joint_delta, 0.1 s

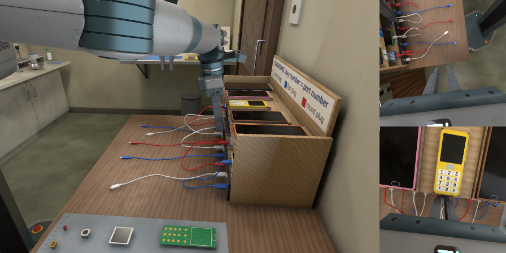R joints 85 18 -96 76 -103 78 -105, 735 -91 92, 16 -4 -99, -26 -97 0, 11. L joints 84 46 -78 100 96 -90 -51, 604 229 209, -5 -20 -98, -96 26 0, 24. Torso joints 752. Camera 524 -717 416, 16 88 -45, 98 -18 0

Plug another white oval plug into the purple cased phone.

R501498500495496497499489 L500500500499500500499500
